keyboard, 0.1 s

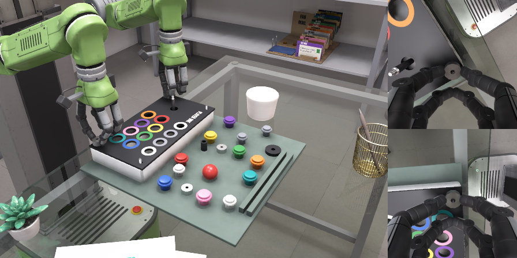R -221 480 714, 0 100 0, -80 0 60, 17, tips 19 -15 146, 18 18 146, -18 5 145, -18 -5 145. L -67 483 930, 0 100 0, -38 0 93, 17, tips 19 17 145, 18 -16 145, -18 -3 146, -18 6 145. Base. Camera 551, -1 55 84, 100 2 0

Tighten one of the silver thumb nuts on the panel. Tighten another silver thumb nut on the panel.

R> d1 f1 s2 e10 x15 L> f1 s3 e10 x15
